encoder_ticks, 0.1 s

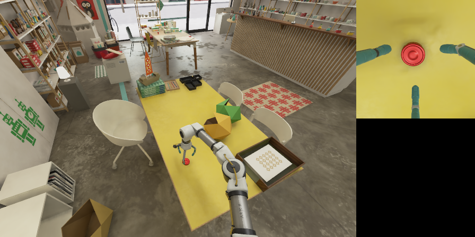R joints 100 20 -109 44 -76 80 -137, 743 -143 813, 0 -2 -100, 94 -35 1, 99, tips 0 -56 199, 49 28 199, -49 28 199. Torso joints 261. Base. Head -7 43. Camera 164 -16 1789, 72 -9 -69, -12 -99 0
3190,2272,806,2553,1186,2961,492,99,0,-56,199,49,28,199,-49,28,199,261,0,0,2048,1969,2543

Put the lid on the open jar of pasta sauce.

3182,2266,813,2531,1192,2957,447,100,0,-56,199,49,28,199,-49,28,199,261,0,0,2048,1969,2543
